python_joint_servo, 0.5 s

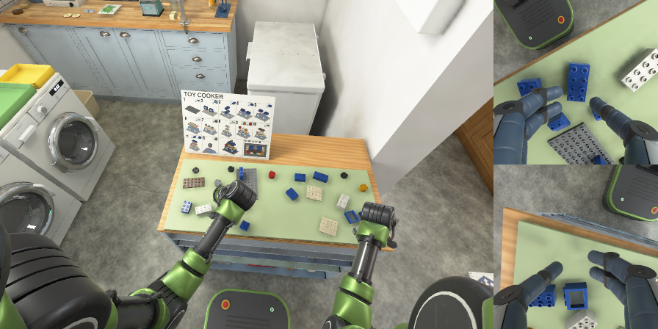R joints 23 -9 106 -29 -69 -131, 405 -416 56, 0 0 -100, -37 93 0, 32, tips 0 -25 145, 12 24 147, -12 24 147. L joints -28 -3 104 -40 -95 -100, 437 111 76, 0 0 -100, 53 85 0, 34, tips 0 26 146, 12 -25 146, -12 -25 147. Torso joints 788. Base. Camera 103 6 902, 56 5 -83, 9 -100 0
right.servo_j([0.408, -0.153, 1.854, -0.507, -1.209, -2.294])
right.gripper.move(0.032)
right.move_thumb(0.000, -0.025, 0.145)
right.move_index(0.012, 0.024, 0.147)
right.move_middle(-0.012, 0.024, 0.147)
left.servo_j([-0.487, -0.058, 1.815, -0.698, -1.667, -1.741])
left.gripper.move(0.034)
left.move_thumb(0.000, 0.026, 0.146)
left.move_index(0.012, -0.025, 0.146)
left.move_middle(-0.012, -0.025, 0.147)
torso.move(0.788)
base.move(0.000, 0.000, 0.000)

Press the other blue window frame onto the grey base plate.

right.move_thumb(0.000, -0.026, 0.145)
right.move_middle(-0.012, 0.025, 0.146)
left.servo_j([-0.484, -0.061, 1.791, -0.695, -1.644, -1.726])
left.gripper.move(0.043)
left.move_thumb(0.000, 0.032, 0.146)
left.move_index(0.012, -0.031, 0.146)
left.move_middle(-0.012, -0.031, 0.147)
